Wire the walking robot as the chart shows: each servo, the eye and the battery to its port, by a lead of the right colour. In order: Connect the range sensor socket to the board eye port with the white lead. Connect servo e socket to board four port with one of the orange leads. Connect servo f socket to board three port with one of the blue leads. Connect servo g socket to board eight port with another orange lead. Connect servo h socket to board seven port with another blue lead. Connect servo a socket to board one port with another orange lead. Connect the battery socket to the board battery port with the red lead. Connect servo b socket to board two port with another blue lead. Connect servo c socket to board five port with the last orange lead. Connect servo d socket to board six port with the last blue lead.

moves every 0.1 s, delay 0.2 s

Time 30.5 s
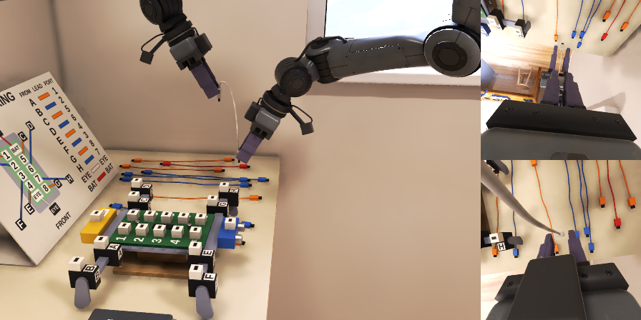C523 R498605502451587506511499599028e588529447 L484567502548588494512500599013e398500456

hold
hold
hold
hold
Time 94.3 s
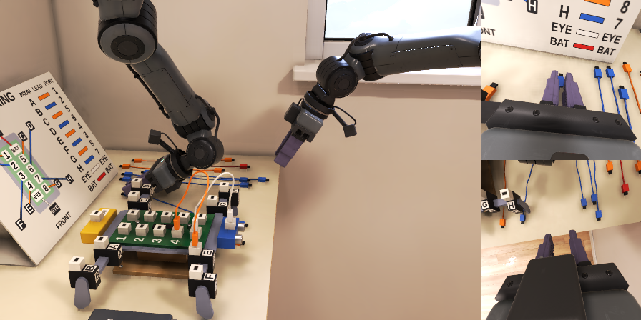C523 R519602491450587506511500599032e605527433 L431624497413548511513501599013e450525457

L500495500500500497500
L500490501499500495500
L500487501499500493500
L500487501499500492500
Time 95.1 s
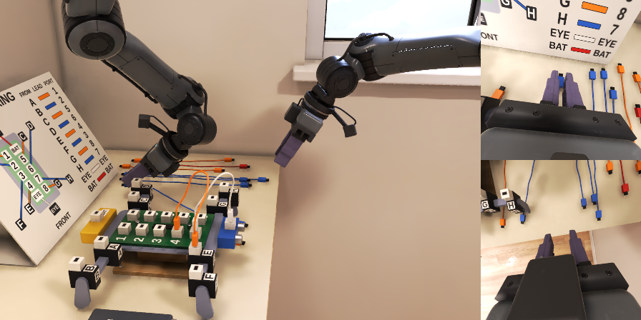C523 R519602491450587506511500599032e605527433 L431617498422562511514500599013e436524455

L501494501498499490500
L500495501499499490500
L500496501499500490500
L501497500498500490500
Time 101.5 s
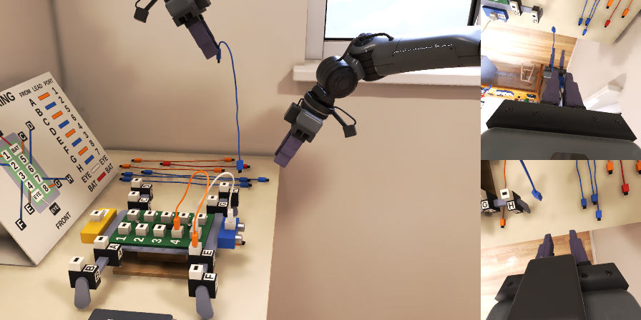C523 R519602491450587506511500599032e605527433 L485544495548588494513500599013e394483454

hold
hold
hold
hold
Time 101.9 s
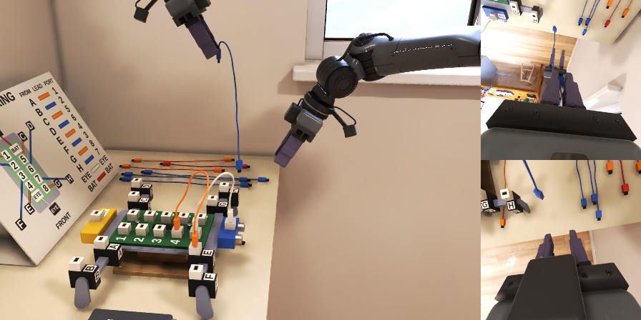C523 R519602491450587506511500599032e605527433 L485544495548587494513500599013e394483454

hold
hold
hold
hold
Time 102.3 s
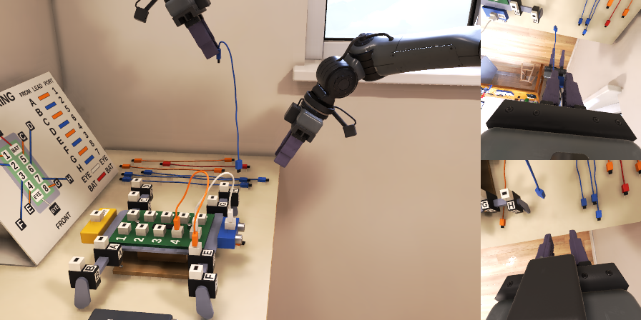C523 R519602491450587506511500599032e605527433 L485544495548587494513500599013e394483454

hold
hold
hold
hold
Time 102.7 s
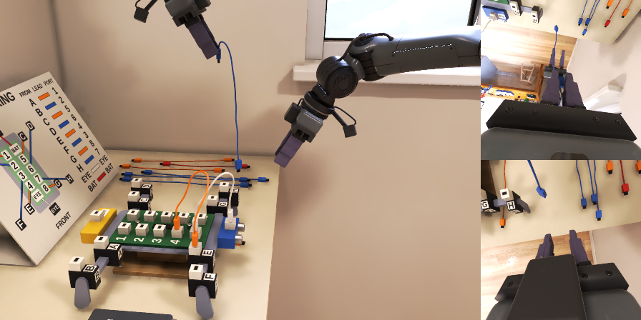C523 R519602491450587506511500599032e605527433 L485544495548587494513500599013e394483454

hold
hold
hold
hold
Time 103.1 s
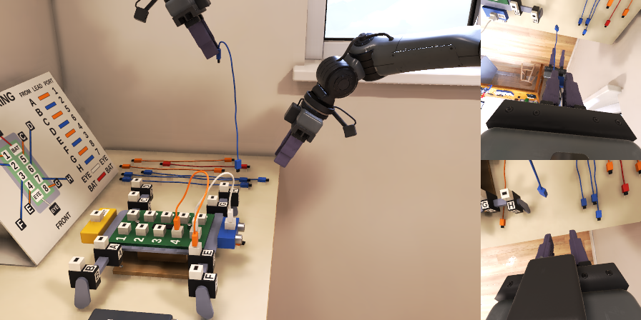C523 R519602491450587506511500599032e605527433 L485544495548588494513500599013e394483454

hold
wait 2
R500500498500501500500
R499500496500503500500
R499500493500505500500
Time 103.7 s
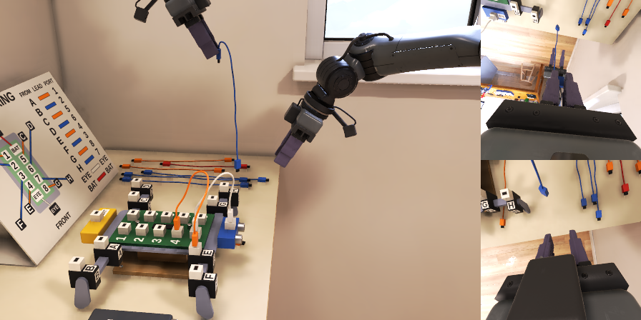C523 R519602491450587506511500599032e605527433 L485544495548588494513500599013e394483454

R498500491499506500500
R497500488499507500500
R496500489500509499504
R496501490500509499500
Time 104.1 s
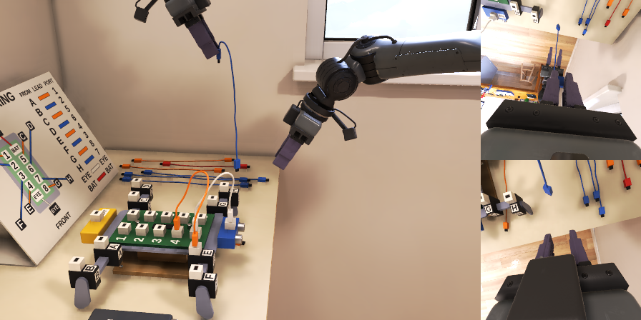C523 R519602488451587509519501598032e606529429 L485544495548587494513500599013e394483454

R494501492499509500500
R493500494499509500500
R493501495500509500500
R493501496500509500500
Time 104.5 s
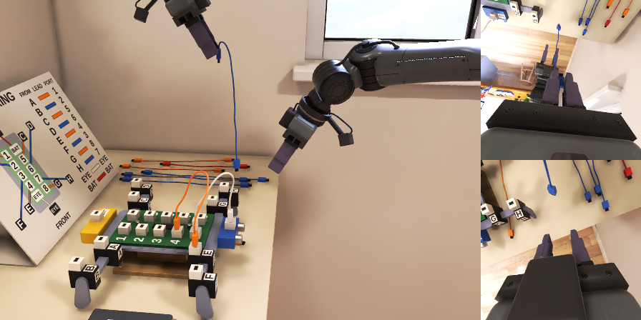C523 R517602483454587515532502595036e607531423 L485544495548587494513500599013e394483454

R493501496500509499500
R491501498500509499500
R490502498499509500503
R490501499499509500500
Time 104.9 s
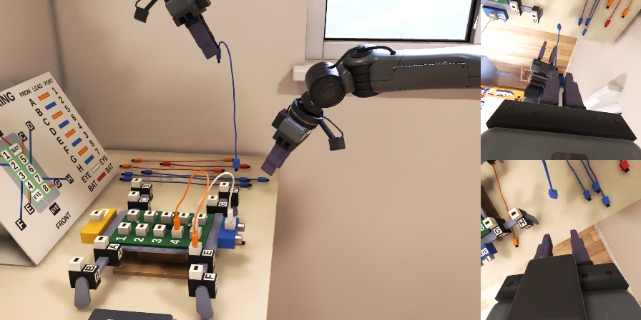C523 R513603482457588521545501589036e605533419 L485544495548587494513500599013e394483454

R490501500500509500500
R489501501500509500500
R489501502500509499496
R488501502500509499500
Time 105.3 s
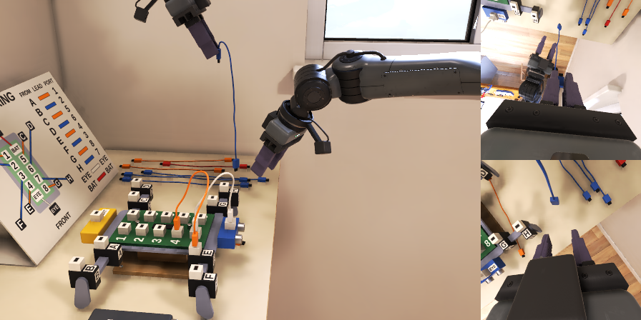C523 R509603482460588526557502582039e601535416 L485544495548588494513500599013e394483454

R489501502500509500500
R488501503499508500506
R487502505499506500500
R486502510500503500500
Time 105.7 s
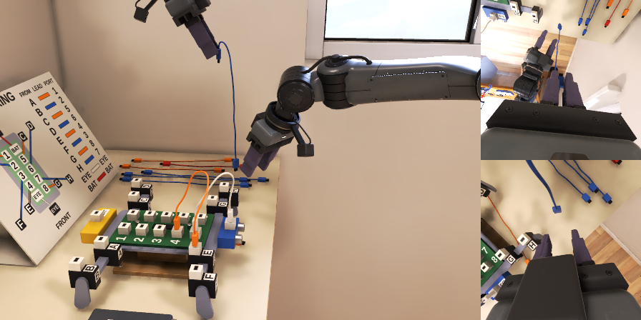C523 R504604482464588530568502573035e597536416 L485544495548588494513500599013e394483454

R487502513
R490501512
R494501508
hold
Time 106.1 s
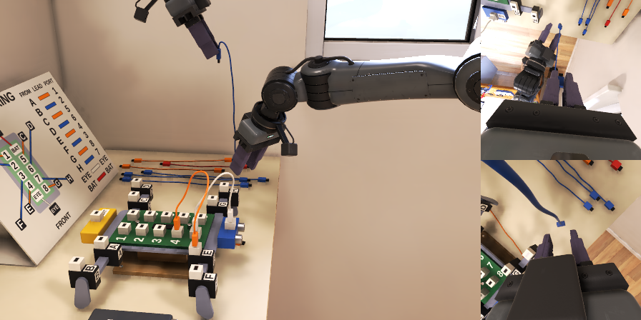C523 R498605487466589531571503571035e590536419 L485544495548588494513500599013e394483454

R499500501
hold
hold
R499500502501500500503
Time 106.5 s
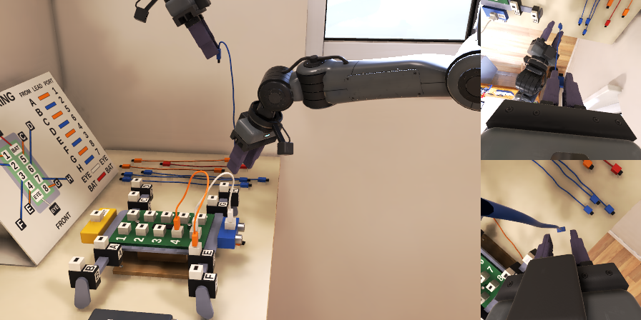C523 R497605488466589531571503571035e588536420 L485544495548587494513500599013e394483454

R498500503501500500496
R498500504501500500500
R498500504501500500495
R498500504501500499500
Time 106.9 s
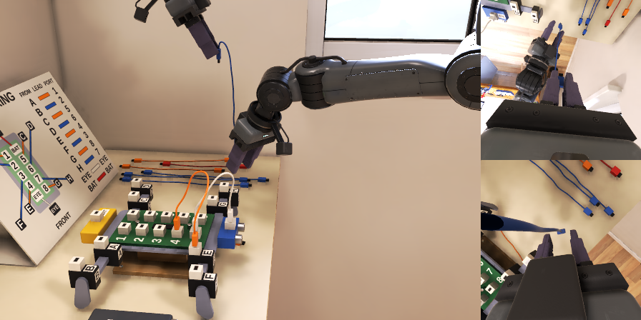C523 R496605489466588532571502571035e587536421 L485544495548588494513500599013e394483454

R498500504501500500500
R499501503501500500500
hold
hold
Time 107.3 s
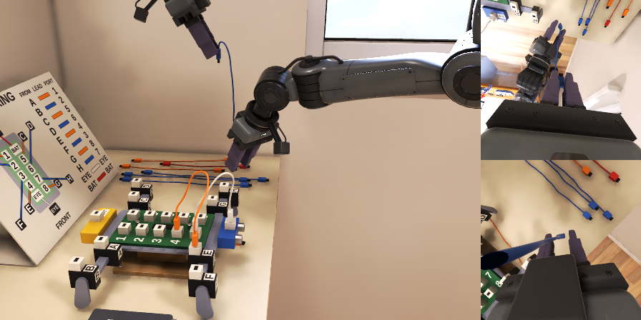C523 R495605491466588534571500571030e586535422 L485544495548588494513500599013e394483454

hold
hold
hold
R500500500500500500470
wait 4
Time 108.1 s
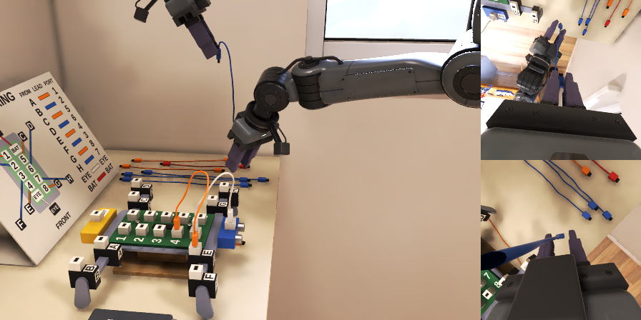C523 R496605491466588534571500571030e586535422 L485544495548587494513500599013e394483454

hold
hold
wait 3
R500498498500499500500 L500501501
R500495497500498500500 L499503501
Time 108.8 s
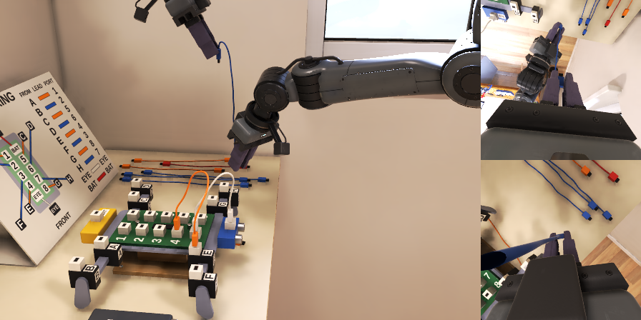C523 R496605491466588534571500571013e586535422 L485544495548587494513500599013e394483454

R501492495500495500500 L497507501
R501488494500493500500 L495510502
R501485492500492501500 L495511504
R501483491500491501500 L495512504
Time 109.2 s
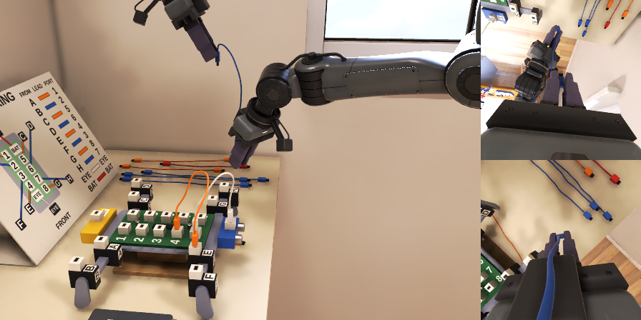C523 R496603490464588532567500575013e588535422 L484546496548587494513500599013e393483453

R502483490500490500500 L494513504
R501483491500490500500 L493512504
R500483491500490500500 L493512504
R501483490500490500500e502500502 L493513503
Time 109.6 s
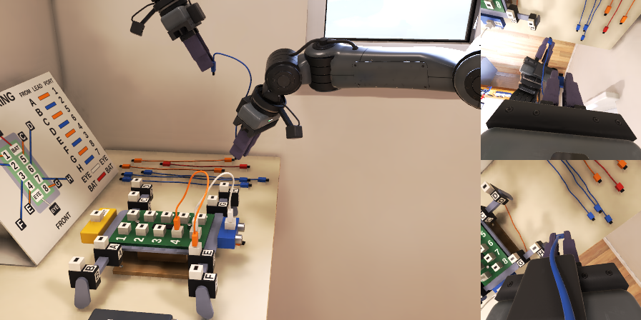C523 R496595485460587527556500583013e591536420 L481552497548587494513500599013e393485452

R501484490500490500500 L493513503
R501484490500490500500 L494513503
R500483489499490500500 L494513503
R501484489499490500500 L494513502
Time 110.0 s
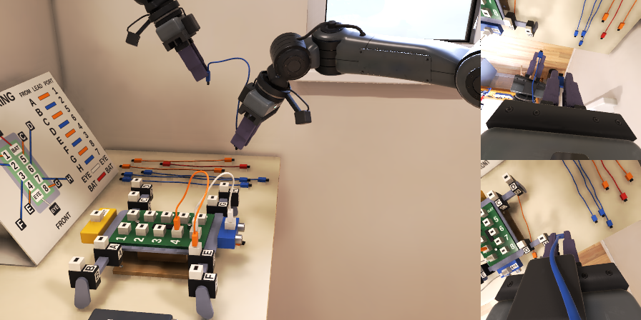C523 R497588481456587521542500591013e592536421 L478557499548587494513500599013e393486451

R501483490500490501500 L494513503
R501483490500490501500 L494513504
R502483491500491500500 L493512504
R502483491500491500500e502494515 L493511503499499500500
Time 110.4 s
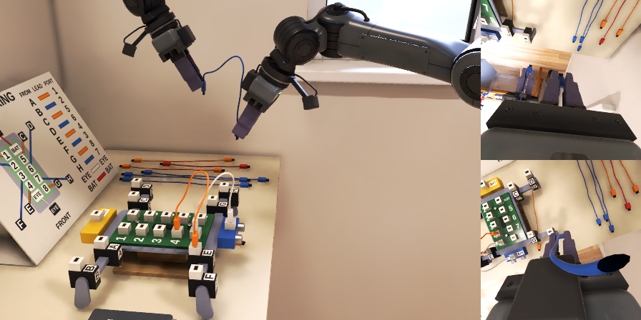C523 R497580476452587514528500596013e591536421 L476563500548587494513500599013e394487451

R501485491500491500500e508491521 L494511502
R502488492500492500500e509489521 L496510502500500500500
R501491494499494500500e507491516 L497507502
R501494497 L497504502
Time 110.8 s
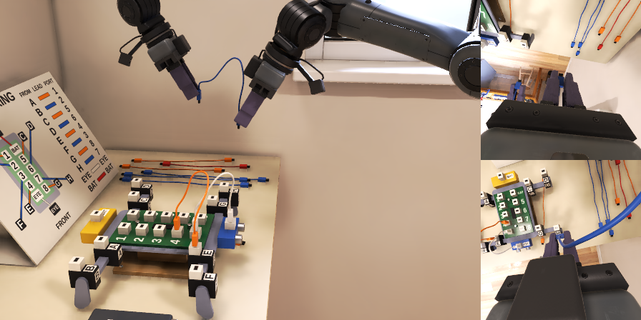C523 R498573472451587508515499599013e592533427 L473568502548587494512501599013e394489451

R500497499500499500500e503496506 L499502501
R500500499500499500500
R500501500
hold
